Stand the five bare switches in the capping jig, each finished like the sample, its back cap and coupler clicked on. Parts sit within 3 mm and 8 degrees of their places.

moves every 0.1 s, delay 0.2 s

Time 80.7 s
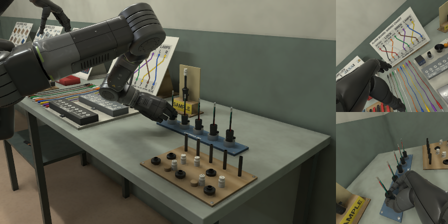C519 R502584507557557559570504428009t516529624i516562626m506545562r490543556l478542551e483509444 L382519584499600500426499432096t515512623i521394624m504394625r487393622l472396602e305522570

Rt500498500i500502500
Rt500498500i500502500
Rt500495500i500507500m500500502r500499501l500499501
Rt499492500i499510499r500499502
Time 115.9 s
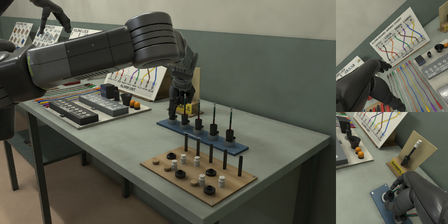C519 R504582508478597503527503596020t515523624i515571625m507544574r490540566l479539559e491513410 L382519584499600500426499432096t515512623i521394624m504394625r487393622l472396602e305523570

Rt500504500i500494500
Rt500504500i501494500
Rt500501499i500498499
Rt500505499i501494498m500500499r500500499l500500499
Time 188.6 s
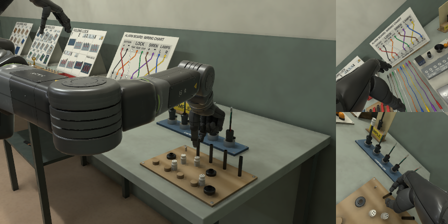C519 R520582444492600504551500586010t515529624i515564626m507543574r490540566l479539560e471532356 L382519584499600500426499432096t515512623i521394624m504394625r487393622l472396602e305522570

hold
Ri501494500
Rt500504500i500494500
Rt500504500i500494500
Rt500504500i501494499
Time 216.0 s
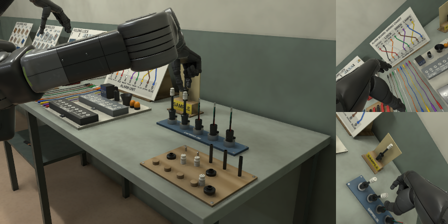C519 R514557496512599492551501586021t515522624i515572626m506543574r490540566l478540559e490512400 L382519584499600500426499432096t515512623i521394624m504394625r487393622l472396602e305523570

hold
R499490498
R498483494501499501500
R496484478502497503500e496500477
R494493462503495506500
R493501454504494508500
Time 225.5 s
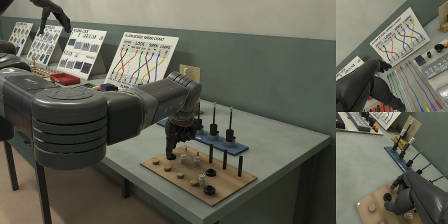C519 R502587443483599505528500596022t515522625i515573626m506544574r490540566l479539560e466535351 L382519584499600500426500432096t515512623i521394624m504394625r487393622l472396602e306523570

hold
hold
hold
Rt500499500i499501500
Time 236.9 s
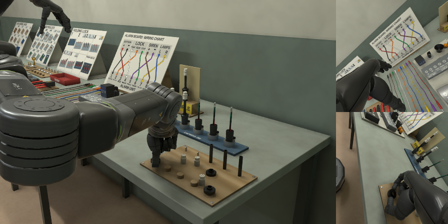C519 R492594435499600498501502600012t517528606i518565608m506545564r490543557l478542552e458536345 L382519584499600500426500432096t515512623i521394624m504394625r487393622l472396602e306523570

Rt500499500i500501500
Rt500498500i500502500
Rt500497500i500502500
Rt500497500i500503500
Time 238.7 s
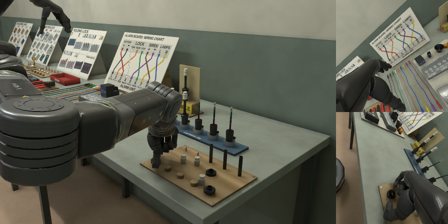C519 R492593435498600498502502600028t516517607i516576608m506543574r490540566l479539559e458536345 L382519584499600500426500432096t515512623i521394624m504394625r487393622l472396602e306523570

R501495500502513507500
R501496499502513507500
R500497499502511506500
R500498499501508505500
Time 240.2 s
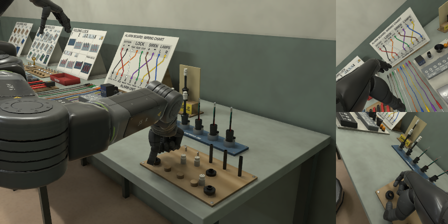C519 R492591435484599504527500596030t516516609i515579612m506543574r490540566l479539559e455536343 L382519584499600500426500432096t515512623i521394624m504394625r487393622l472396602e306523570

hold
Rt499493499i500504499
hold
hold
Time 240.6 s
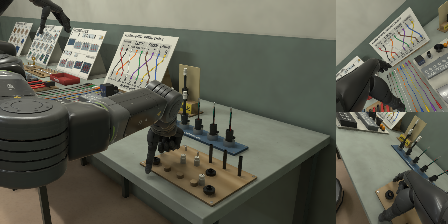C519 R492591435484599504527500596068t516490624i515602625m506543574r490540566l479539559e455536343 L382519584499600500426500432096t515512623i521394624m504394625r487393622l472396602e306523570

Ri500501500
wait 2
Rt500504501i500495501
hold
Rt500504501i500496501
Rt500507501i500493501
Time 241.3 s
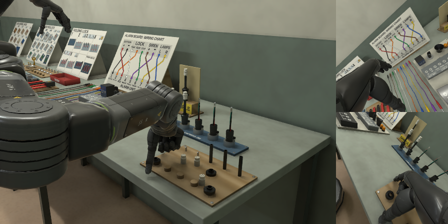C519 R492591435484599504527500596070t515489623i515604624m506543574r490540566l479539559e455536343 L382519584499600500426500432096t515512623i521394624m504394625r487393622l472396602e306523570

hold
Ri500494500
Rt500503500i500496500
Rt500503500i500496500
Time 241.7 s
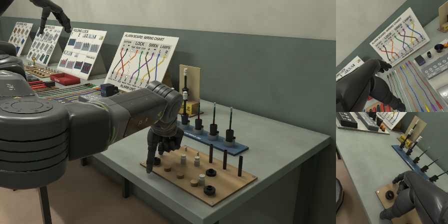C519 R492591435484599504527500596056t515498625i515593626m506543574r490540566l479539559e455536343 L382519584499600500426500432096t515512623i521394624m504394625r487393622l472396602e306523570

Ri500495500
Rt500503500
Ri500496500
Rt500502500i500496500
Rt500502500i500496500
Ri500496500
Rt500502500i500495500
Ri500495500
Rt500502500i500495500
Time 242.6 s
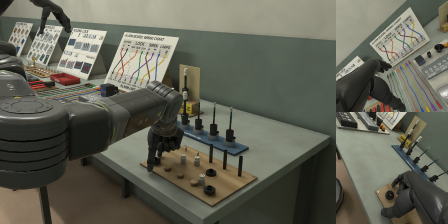C519 R492591435484599504527500596045t516504625i515583626m506543574r490540566l479539559e455536343 L382519584499600500426500432096t515512623i521394624m504394625r487393622l472396602e306523570

Rt500502500i500495500
Ri500495500
Rt499502500i500495500
Rt500503500i500495500
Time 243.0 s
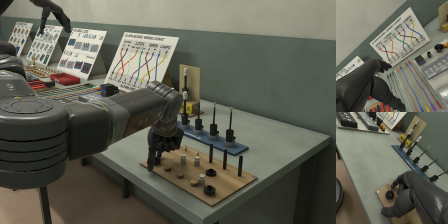C519 R492591435484599504527500596039t516506625i515577626m506543574r490540566l479539559e455536343 L382519584499600500426500432096t515512623i521394624m504394625r487393622l472396602e306523570

Ri500494500
Rt500503500i500494500
Rt500503500i500494500
Rt500504500i500494500
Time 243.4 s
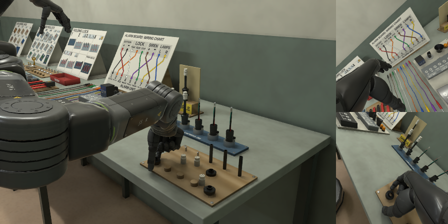C519 R492591435484599504527500596033t515509625i515570626m506543574r490540566l479539559e455536343 L382519584499600500426500432096t515512623i521394624m504394625r487393622l472396602e306523570

Rt500504500i500494500
Rt499505500i500494500
Rt499506500
Rt500506499i500499499
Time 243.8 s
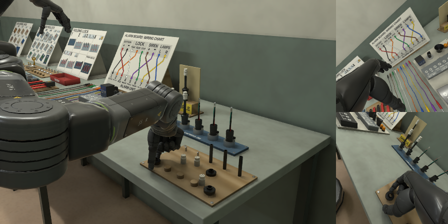C519 R492591435484599504527500596026t515513625i515564626m506543574r490540566l479539559e455536343 L382519584499600500426500432096t515512623i521394624m504394625r487393622l472396602e306523570

Rt500507499
Rt500507499
Rt500505500
Rt500504500
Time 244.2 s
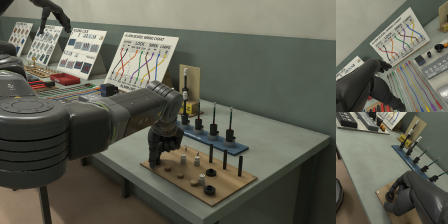C519 R492591435484599504527500596018t515521624i515563625m506543574r490540566l479539559e455536343 L382519584499600500426500432096t515512623i521394624m504394625r487393622l472396602e306523570

Rt500504500i500499500
Rt500504500
Rt500501500i500498499
Rt500505499i501493498m500500499r500500499l500500499
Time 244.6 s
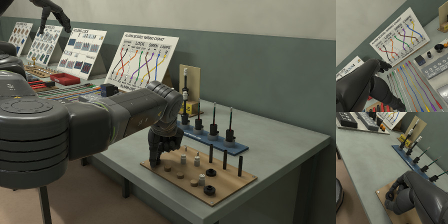C519 R492591435484599504527500596014t515525624i515564626m506543574r490540566l479539559e455536343 L382519584499600500426500432096t515512623i521394624m504394625r487393622l472396602e306523570

Rt501509498i502489497m500500497r500500497l501500497
Rt501510498i502488497
Rt501511498m500500497r500500497l501501497
Rm500500497r500500497l501500497
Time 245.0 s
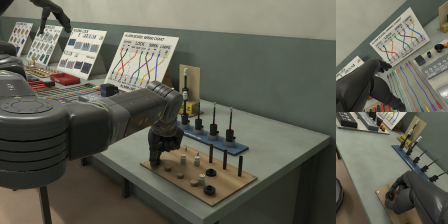C519 R492591435484599504527500596012t515526624i516562625m506544572r490540564l479539558e455536343 L382519584499600500426500432096t515512623i521394624m504394625r487393622l472396602e306523570

Rm500500497l500500498
Rm500500497r500500497l500500498
hold
R499492500m500500497r500501497l500501498e499504499
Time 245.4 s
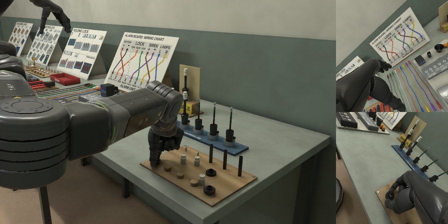C519 R492591435484599504527500596012t515527624i516562625m507544569r490540561l479539554e455536343 L382519584499600500426500432096t515512623i521394624m504394625r487393622l472396602e306523570

R499482500
R501471503m500500497l500501498
R505463508
R512464519m500501498r500501499l500501499
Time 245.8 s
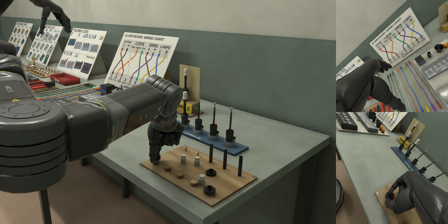C519 R492586435484599504527500596012t515526624i516562625m507544565r490541558l479540552e455537343 L382519584499600500426500432096t515512623i521394624m504394625r487393622l472396602e306523570

R518472529
R521478534
R523479534r499501499
R522478533
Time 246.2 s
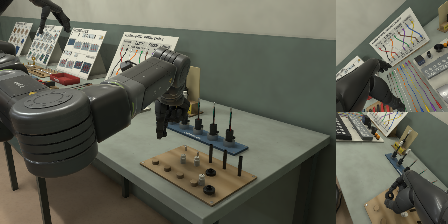C519 R497573443484599504527500596012t515526624i516562625m507545563r490541557l478541551e463535348 L382519584499600500426500432096t515512623i521394624m504394625r487393622l472396602e306523570

R521478533e527486531
R521478534
R522479535
R522480536e522486537
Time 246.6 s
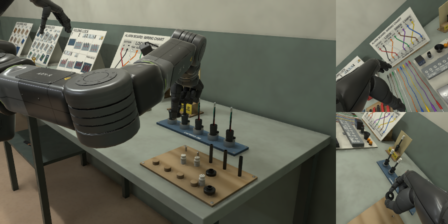C519 R507564457483599504527500596012t515526624i516562625m507545563r490542556l478541551e475531361 L382519584499600500426500432096t515512623i521394624m504394625r487393622l472396602e306523570

R522479536
R522482535
R521489536
R519498533
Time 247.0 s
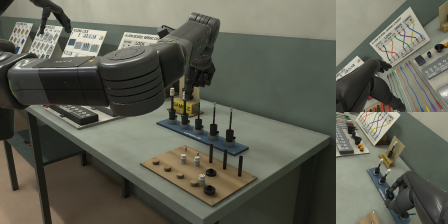C519 R516556472483599504527501596012t515526624i516562625m507545563r490542556l478541551e485525376 L382520584499600500426499432096t515512623i521394624m504394625r487393622l472396602e305522570

R515506526
R509510515e504499515
R503511506
R500507501
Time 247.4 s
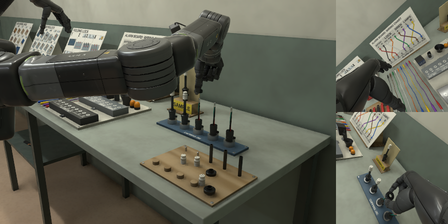C519 R524557485483599504527501596012t515526624i516562625m507545563r490542556l478541551e490523391 L382520584499600500426499432096t515512623i521394624m504394625r487393622l472396602e305522570

hold
hold
R499499499
hold
R499500499
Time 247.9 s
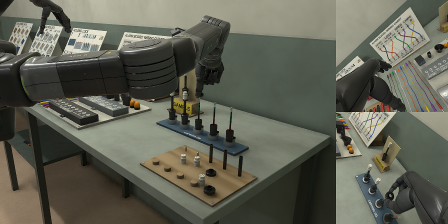C519 R524559486484599504527500596012t515526624i516562625m507545563r490542556l478541551e490523393 L382519584499600500426500432096t515512623i521394624m504394625r487393622l472396602e305523570

R500503500499500500500
R500507500498500501500
R500510500
R499512499
R499513499
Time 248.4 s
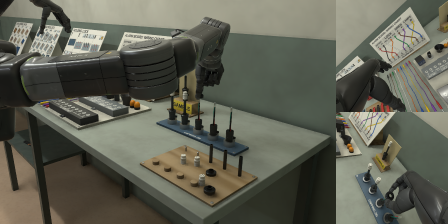C519 R524561486483599503527502596012t515526624i516562625m507545563r490542556l478541551e491523393 L382519584499600500426499432096t515512623i521394624m504394625r487393622l472396602e305523570

R499514499
R500514500
R500513500
R499512500
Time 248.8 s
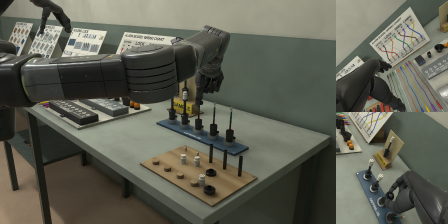C519 R524567486483598503527502596012t515526624i516562625m507545563r490542556l478541551e491525393 L382519584499600500426499432096t515512623i521394624m504394625r487393622l472396602e305523570

R499512500
R499513499
R500513498
R500512498
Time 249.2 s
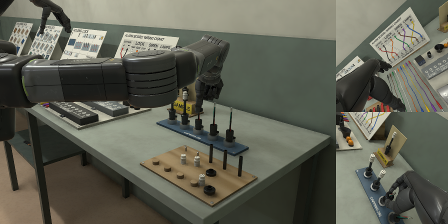C519 R524573486483598503527502596012t515526624i516562625m507545563r490542556l478541551e491528393 L382519584499600500426499432096t515512623i521394624m504394625r487393622l472396602e305523570

R500509499
R499506499e500499500
R499504499
hold
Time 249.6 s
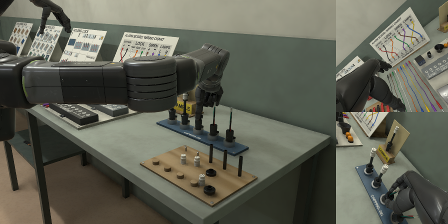C519 R525578486483598503527502596012t515526624i516562625m507545563r490542556l478541551e491530392 L382519584499600500426499432096t515512623i521394624m504394625r487393622l472396602e305523570

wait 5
R499498499
Rt502511497r500501500
hold
hold
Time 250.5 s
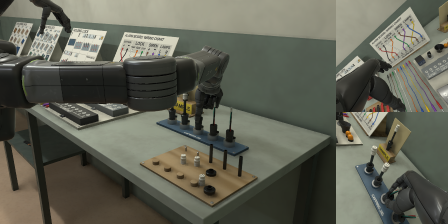C519 R524579485483598503527502596012t515526624i516562625m507545563r490542556l478541551e491529392 L382519584499600500426499432096t515512623i521394624m504394625r487393622l472396602e305523570

R500499500
R500499500499500500500
R500500500
R499501500
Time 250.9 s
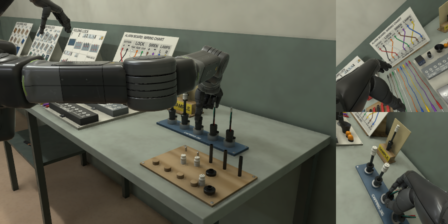C519 R525579485483599503527502596012t516527624i516562625m507545563r490543556l478541551e491529392 L382519584499600500426499432096t515512623i521394624m504394625r487393622l472396602e305523570

R499502499
hold
R500500499
hold
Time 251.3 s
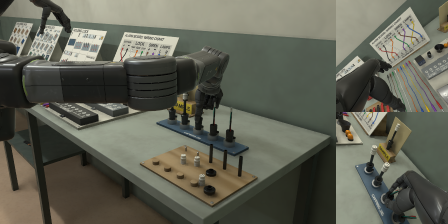C519 R525580486483599502527503596012t516527624i516562625m507545563r490543556l478541551e491529393 L382519584499600500426499432096t515512623i521394624m504394625r487393622l472396602e305523570

hold
hold
Rt500505499i501494499
Rt499500500i500499500
Rt500499500i500501500
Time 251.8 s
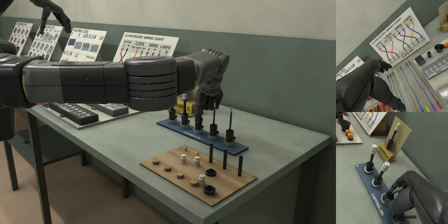C519 R525580485483599502527503596012t516527624i516562625m507545563r490543556l478541551e491529393 L382519584499600500426499432096t515512623i521394624m504394625r487393622l472396602e305523570

Rt500499500i500501500
Rt501498500i500502500
Rt501497500i500503500
Rt500496500i500504500
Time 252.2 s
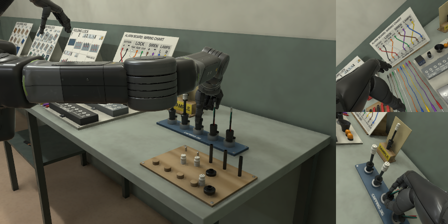C519 R525580485483599502527503596015t516525624i516564626m507545563r490543556l478541551e491529393 L382519584499600500426499432096t515512623i521394624m504394625r487393622l472396602e305523570

Rt499498500i499505500m500499504r500499502l500500502
Rt499501500m500498507r500498506l500499503
Rt499502500m500498507r500499505l501498506
Rm500500503
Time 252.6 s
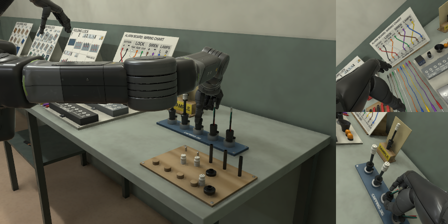C519 R525580486483599502527503596020t516521624i515568626m507544564r490542557l478541551e491529393 L382519584499600500426499432096t515512623i521394624m504394625r487393622l472396602e305523570

Rm500500502r500500502l500500503
Rm500500502r500500502l500500502
Rr500500502l500500502
R499498499m500500502r500500502
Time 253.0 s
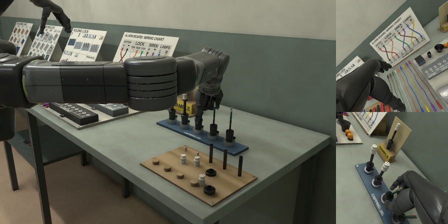C519 R525580486483599502527503596018t515523624i515570626m507543571r490541563l478540558e491529393 L382519584499600500426499432096t515512623i521394624m504394625r487393622l472396602e305523570

R499496498r500500502
R500493498m499501502
R500491498r500499501
R500492498r500499501
R500494498
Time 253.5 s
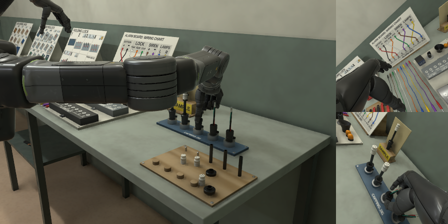C519 R525579485483599502527503596018t515523624i515570626m507543573r490541565l478539559e491529393 L382519584499600500426499432096t515512623i521394624m504394625r487393622l472396602e305523570

R500496499
hold
hold
R499499499
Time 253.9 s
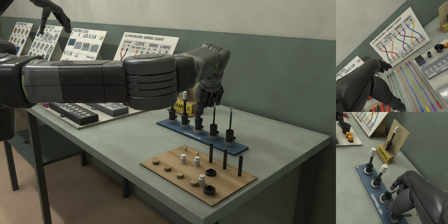C519 R525577485483599502527503596019t515523624i515571626m506543574r490540566l478539559e491529392 L382519584499600500426499432096t515512623i521394624m504394625r487393622l472396602e305523570

hold
Rt499503500i500495499
Rt500508500i501489500
Rt500512500i501488500
Rt500504499i500495499
Rt499500500i500497499
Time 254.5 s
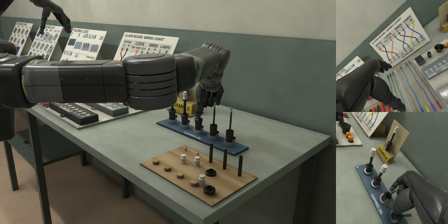C519 R525577485483599502527503596011t515528624i515564626m506543574r490540566l478539559e491529392 L382519584499600500426499432096t515512623i521394624m504394625r487393622l472396602e305523570

Rt500503500i500499500
Rt500503500i500496500
Rt500501500i500499500
Rt500501500i500499500
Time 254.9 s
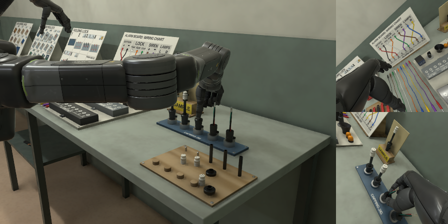C519 R525577485483599502527503596003t515533624i516559625m506544574r490540566l478539559e491529392 L382519584499600500426499432096t515512623i521394624m504394625r487393622l472396602e305523570

Rt501505499i501496499m500500499r500500499
Rt500502500i500501500m501500500r501500500
Rr500500501
Rm500500501r500500501
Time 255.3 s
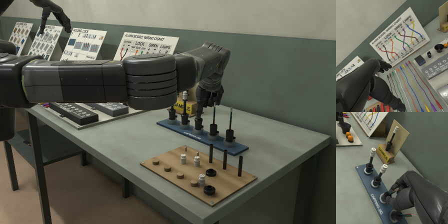C519 R525577485483599502527503596000t516536624i516555625m506544574r490540566l478539559e491529392 L382519584499600500426499432096t515512623i521394624m504394625r487393622l472396602e305523570

hold
R499500499
R499501499
R499502499
R499502499
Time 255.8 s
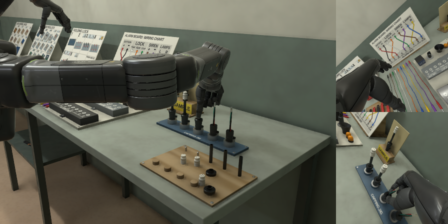C519 R525577485483599502527503596000t515536624i516558625m506544575r490540566l479539559e491529392 L382519584499600500426499432096t515512623i521394624m504394625r487393622l472396602e305523570

R499502499
R499502500
R500503500
R500503500
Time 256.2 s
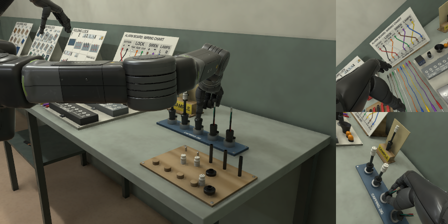C519 R525578485483599502527503596000t515536624i516558625m506544575r490540566l479539559e491529392 L382519584499600500426499432096t515512623i521394624m504394625r487393622l472396602e305523570

R499504499
R499504499t500501500
hold
R500504499t500504499i500499500m500500499r500500499
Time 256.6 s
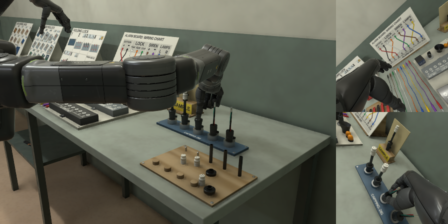C519 R525578485483599502527503596000t515535624i516557625m506544575r490540566l479539559e491529392 L382519584499600500426500432096t515512623i521394624m504394625r487393622l472396602e305523570

Rt501508498i501495499m500500497r500500497l500500498
hold
Rm500500497r500500497l501500497
Rt500506498m500500497r500500497
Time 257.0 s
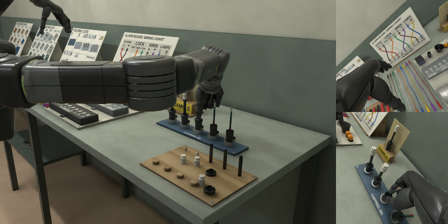C519 R525578485483599502527503596000t515536624i516557625m506544573r490540565l478540559e491529393 L382519584499600500426499432096t515512623i521394624m504394625r487393622l472396602e306523570

R499504499t500504499i500497499m500500497r500500497l501501498
Rt500503499i500499499m500500497r500501498l500501498
Rl500500499
Rt500503499m500500501r500501500l500500501
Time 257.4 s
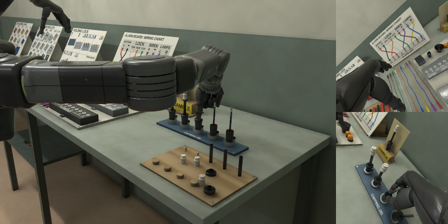C519 R525578485483599502527503596000t515536624i517556625m506544570r490540562l479540556e491529393 L382519584499600500426499432096t515512623i521394624m504394625r487393622l472396602e306523570

Rt500501500i500499500m500500501l500500501
R499502498t500500501i500500501r500499500
R499501498t500499500i500501500r500499500l500500499
R499500498t500498500i500502500
